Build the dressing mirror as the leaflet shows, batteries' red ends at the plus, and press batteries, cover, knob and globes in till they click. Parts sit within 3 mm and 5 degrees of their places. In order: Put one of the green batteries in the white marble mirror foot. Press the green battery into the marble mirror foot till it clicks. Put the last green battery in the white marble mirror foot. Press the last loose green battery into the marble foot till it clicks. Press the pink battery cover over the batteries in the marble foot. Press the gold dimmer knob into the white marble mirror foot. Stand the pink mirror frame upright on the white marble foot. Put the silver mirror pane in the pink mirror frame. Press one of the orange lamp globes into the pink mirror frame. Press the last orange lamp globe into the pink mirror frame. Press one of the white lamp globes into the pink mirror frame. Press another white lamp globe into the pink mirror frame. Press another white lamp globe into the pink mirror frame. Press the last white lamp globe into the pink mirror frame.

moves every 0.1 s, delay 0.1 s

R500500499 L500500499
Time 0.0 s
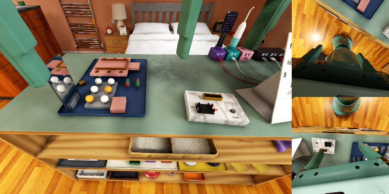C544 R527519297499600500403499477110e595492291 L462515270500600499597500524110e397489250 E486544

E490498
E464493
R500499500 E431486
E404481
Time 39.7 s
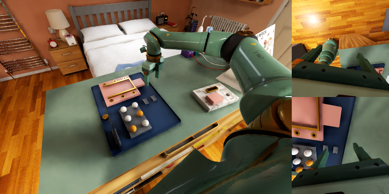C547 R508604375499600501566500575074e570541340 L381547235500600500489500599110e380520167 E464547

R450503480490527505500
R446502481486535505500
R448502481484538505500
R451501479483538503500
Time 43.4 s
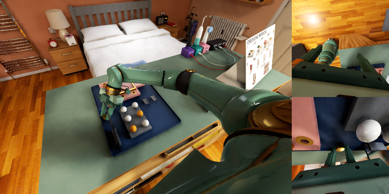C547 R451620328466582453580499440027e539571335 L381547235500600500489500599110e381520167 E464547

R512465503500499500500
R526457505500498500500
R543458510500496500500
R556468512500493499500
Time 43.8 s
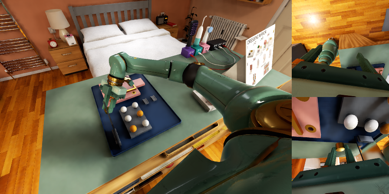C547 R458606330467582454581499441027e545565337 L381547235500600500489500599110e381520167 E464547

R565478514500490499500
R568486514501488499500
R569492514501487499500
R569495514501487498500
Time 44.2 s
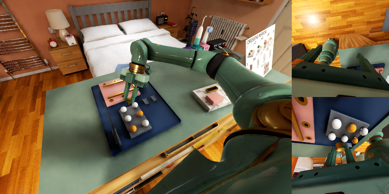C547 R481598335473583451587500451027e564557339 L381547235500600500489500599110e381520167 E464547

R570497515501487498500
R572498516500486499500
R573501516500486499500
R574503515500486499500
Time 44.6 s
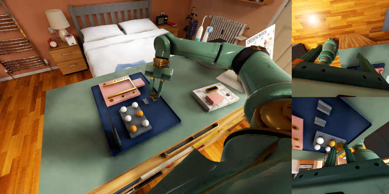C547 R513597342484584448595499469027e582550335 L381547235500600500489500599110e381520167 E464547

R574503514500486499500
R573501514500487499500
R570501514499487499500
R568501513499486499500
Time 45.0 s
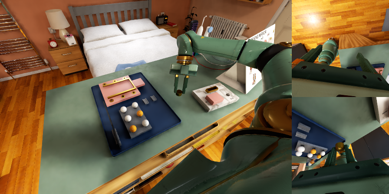C547 R543598348494584446599499487027e595544328 L381547235500600500489500599110e381520167 E464547

R569503514499486499500
R570505515499487499500
R570506516498487499500
R569506516498487499500
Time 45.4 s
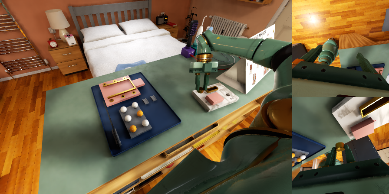C547 R571599355504583445600499506027e601542323 L381547235500600500489500599110e381520167 E464547

R568506516498489499500
R567506516499492499500
R563509515500495499500
R556512512500497499500
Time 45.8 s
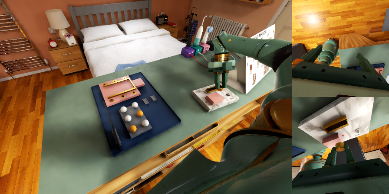C547 R599602361511582443598499519027e602542323 L381547235500600500489500599110e381520167 E464547

R539513507
R522512504
R509508501
R503505499
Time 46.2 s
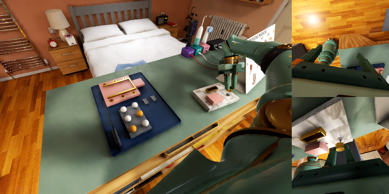C547 R612607364513581443598499520027e597545326 L381547235500600500489500599110e381520167 E464547

hold
hold
hold
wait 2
R502503495502500501500
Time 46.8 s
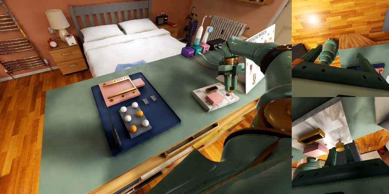C547 R613608364513581444598498520027e597545326 L381547235500600500489500599110e381520167 E464547

R503507491503499501500
R502510491503500500500
R500511496
R501511499
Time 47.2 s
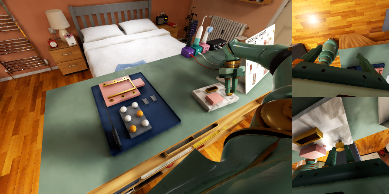C547 R613611361513584447598498521027e602545323 L381547235500600500489500599110e380520167 E464547

R501510499
R501506498
R501506498
hold
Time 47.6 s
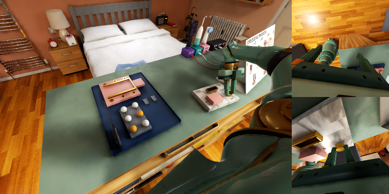C547 R614613362513584447598498521027e601546323 L381547235500600500489500599110e381520167 E464547

hold
R501504499500500501514
R501501501500500501511
R500492503500500500500
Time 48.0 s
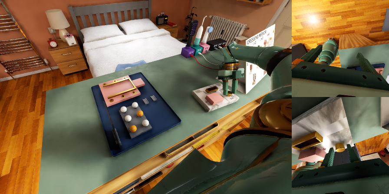C547 R614614362513584447598498521041e601546323 L381547235500600500489500599110e381520167 E464547

R494483505
R476479506
R457479508501502499500
R445483508504506497500
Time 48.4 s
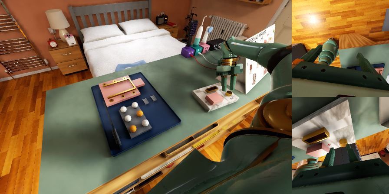C547 R607607364513584447598498520038e600544323 L381547235500600500489500599110e380520167 E464547

R440488507506510495500
R436492506508514494500
R433495507510518493540
R432497507511520493540
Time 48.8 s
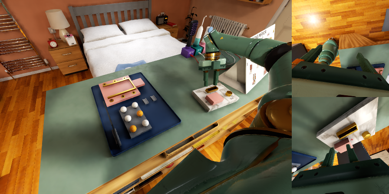C547 R585603367512587452599490508038e599543325 L381547235500600500489500599110e380520167 E464547

R431497507511520494540
R431498507511520495534e479503514
R431499506511520495500
R430500506511521496500
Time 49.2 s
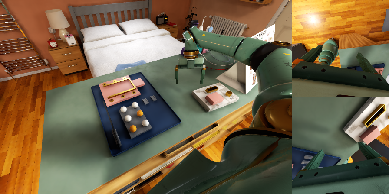C547 R553602369509593465595481474110e592545330 L381547235500600500489500599110e381520167 E464547

R431500506511521497500
R433500507511521497500
R433501508511521498500
R433504506511521499500
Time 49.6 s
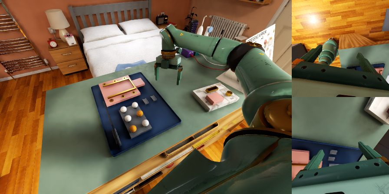C547 R528602372506597476583482448110e578548336 L381546235500600500489500599110e381520167 E464547

R432506504511521499500
R433506504510521500500
R433504505510520501500
R433504505508518501500
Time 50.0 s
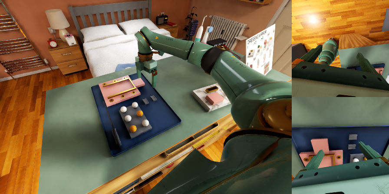C547 R496604374503600491561491421110e559553340 L381547235500600500489500599110e381520167 E464547

R434504505507514501500
R441508505505508501500
R450513504503504501500e445496489
R466514503e460495490
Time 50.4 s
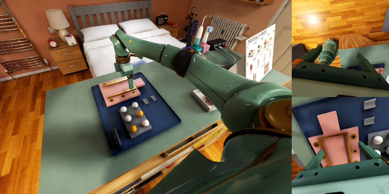C547 R470607376501600498546498411110e535554339 L381547235500600500489500599110e381520167 E464547

R481511502e476498493
R492508501
R497504501
hold
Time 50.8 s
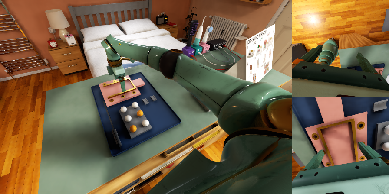C547 R463611376501600499545499411110e523553336 L381547235500600500489500599110e381520167 E464547

hold
hold
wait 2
R499501500498500499500
R498503500496500498500
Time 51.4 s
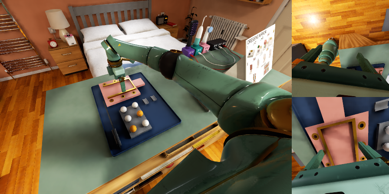C547 R462612377500600499546499411110e522553336 L381547235500600500489500599110e381520167 E464547

R499505500495500497500
R500506499496500498500
R502505497498500499500
R503503495500500500500
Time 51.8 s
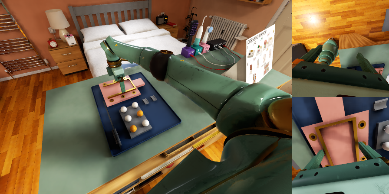C547 R462614376503600492545492411110e514552332 L381547235500600500489500599110e381520167 E464547

R503503497503500501500
R501504498506500503500
R501503499505500503500
R501502499
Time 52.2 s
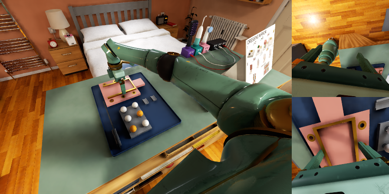C547 R463615375501600498546498411110e520555335 L381547235500600500489500599110e381520167 E464547

hold
R500500500500500500500
R500499500
R500499500500500500460
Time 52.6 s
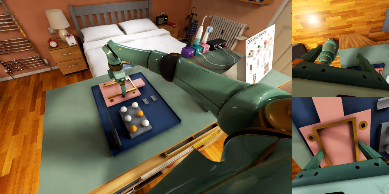C547 R463616375501600499546499411110e523556335 L381547235500600500489500599110e381520167 E464547

R500499499500500500460
R500499499500500500460
R501499500500500500490
R501499500500500500490
R500499500500500500490
hold
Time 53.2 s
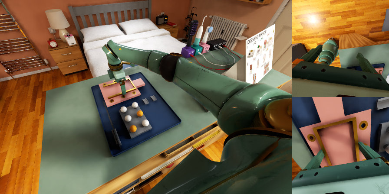C547 R463616375501600499546499411108e523556335 L381547235500600500489500599110e381520167 E464547

hold
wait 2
R501499499
hold
hold
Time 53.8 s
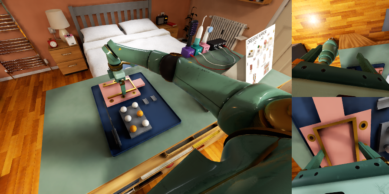C547 R463616375501600499546499411108e523556335 L381547235500600500489500599110e381520167 E464547

hold
R500493500
R500485500
R500477500
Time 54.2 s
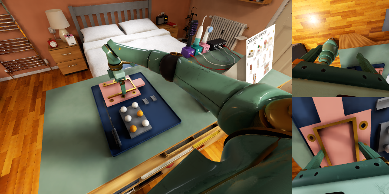C547 R463614375501600499546499411108e523556335 L381547235500600500489500599110e381520167 E464547

R500473500
R500474500
R501480499
R501489499
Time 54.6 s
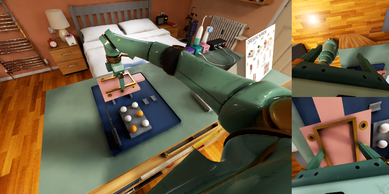C547 R462605376501600499546499411108e524550337 L381547235500600500489500599110e381520167 E464547

R501495499
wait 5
R500498499
hold
hold
hold
R500496500 L501497499
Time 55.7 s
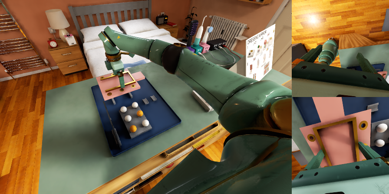C547 R463603375501600499546499411108e524549337 L381547235500600500489500599110e381520167 E464547

R500489499e500487498 L501490499e500494500
R501480499501500501500e500476496 L501481498e501487500
R501471499e498467493 L502474498e501480500
R501470498e495466492 L501472498e502476500
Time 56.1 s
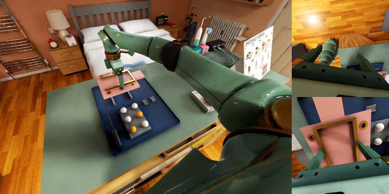C547 R462602377500600500546500411108e524548338 L380545236500600500489500599110e380521168 E464547

R500473499e493469491 L500475499e502476500
R500477501e492471491 L499477500e502477500
R500481500e490474490 L500481501e502478499
R501487500500500500500e491480491 L500487500e501484499
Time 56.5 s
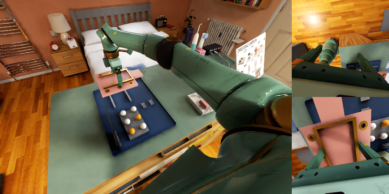C547 R459602379500600499546500411108e519546337 L378545239500600500489500599110e379522172 E464547

R501495499e495491496 L500496500
Re499498500
R500500500
hold
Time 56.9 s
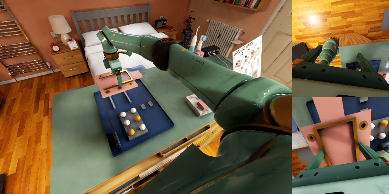C547 R459604380500600499546499411108e516545336 L377548241500600500489500599110e378522173 E464547

hold
B500500497
B499499488
L501499500 B498499473
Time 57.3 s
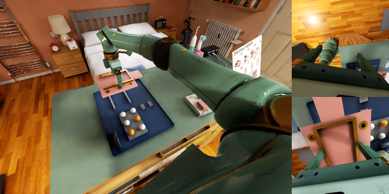C547 R459604381500600499546499411108e516545336 L377548241500600500489500599110e378522173 E464547

B497498457
B496498443
B495497434
B494497428
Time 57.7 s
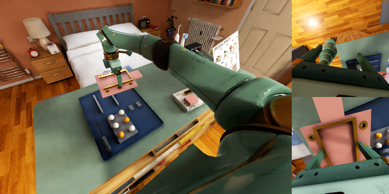C547 R459604381500600499546499411108e513544336 L377547241500600500489500599110e379522170 E464547

B494497425
B494497427
B495497433
B496497442
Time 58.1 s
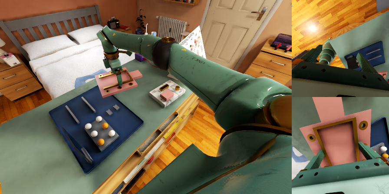C547 R459604381500600499546499411108e513544336 L377547241500600500489500599110e379521170 E464547

B497498455
R500498499500500499500 B497499469
B499499486
R499498498
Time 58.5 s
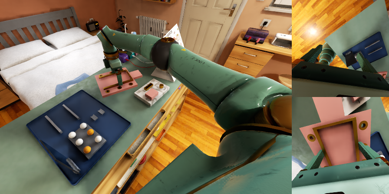C547 R459604380500600499546499411108e515544336 L377547241500600500489500599110e378521172 E464547

hold
hold
hold
R515497503500504500500
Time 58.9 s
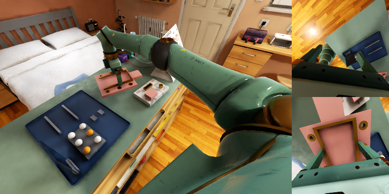C547 R459604380501600499546499411108e515544335 L377547241500600500489500599110e378521173 E464547

R529495507500510500500
R540491510500524500500
R544487510500537501500
R543486510502542504500
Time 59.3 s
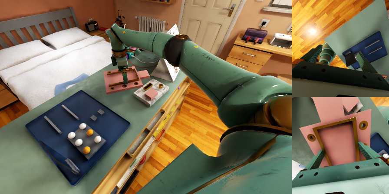C547 R468603383501600500530499405108e526544340 L377547241500600500489500599110e378522173 E464547

R539487509504541508500
R529490509510534518500
R520491509516527527500
R516489509519522533500
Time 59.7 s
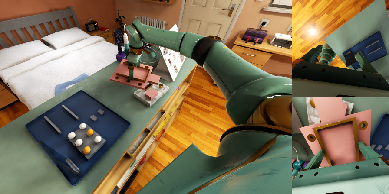C547 R484598389484598514469508405108e551546343 L377548241500600500489500599110e378522173 E464547

R514488508518519535500
R510489505513513530500e548536475
R507491504509508523500e527549474
R508494505508507519500e514554473
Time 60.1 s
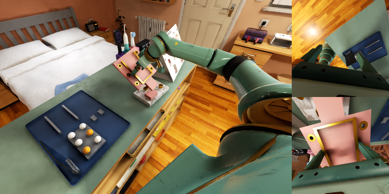C547 R489593392451577541443507418108e578558335 L377547241500600500489500599110e378522173 E464547

R509495506508507518500e509551471
R511493507512505522500e508554463
R514491509519503529500e502564448
R519492509522502531500e493565441
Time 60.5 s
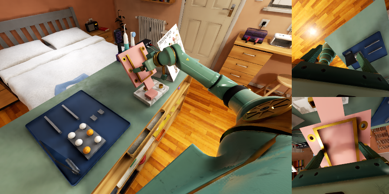C547 R493590394435552555436501423108e583579323 L377547241500600500489500599110e378521173 E464547

R521496507521502527500e486552447
R518499505520502522500e486535461
R514504505515502516500e491520475
R511510504508502510500e495510486
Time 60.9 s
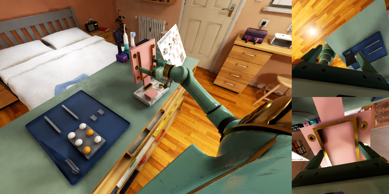C547 R501589396424508565435499424108e580600302 L377547241500600500489500599110e378522173 E464547

R506509502504501505500e497505494
R502506500
hold
hold
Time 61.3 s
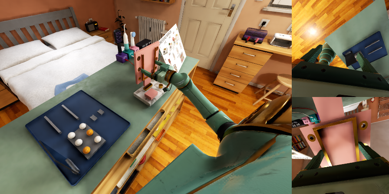C547 R504593397425500566434499425108e579603298 L377547241500600500489500599110e378521173 E464547

hold
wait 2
R504503498
R507507496
R506510496500499501500
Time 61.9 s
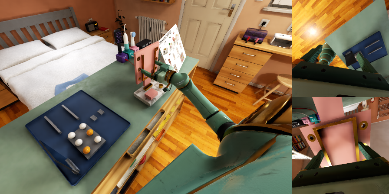C547 R504593397425500566434499425108e579603298 L377547241500600500489500599110e378521173 E464547

R502511497
R500514499
R499519500
R499520501
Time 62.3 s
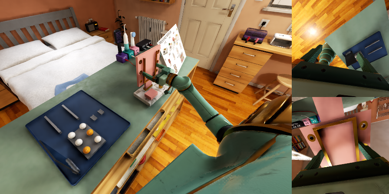C547 R506598396424499565435499424108e577605296 L377547241500600500489500599110e378522173 E464547

R501513501
R501507500
hold
hold
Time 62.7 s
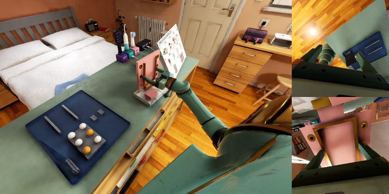C547 R506604396424499565435499424108e574607294 L377547241500600500489500599110e378521173 E464547

hold
R500502500500500500514
R501501499
R507500494
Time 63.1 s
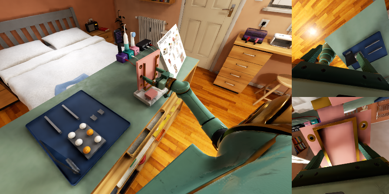C547 R506604396424499565435499424109e574607294 L377547241500600500489500599110e378522173 E464547

R512498486
R510497472499500499500
R503496461498499497500e527496474
R492496457494496492500e530490482
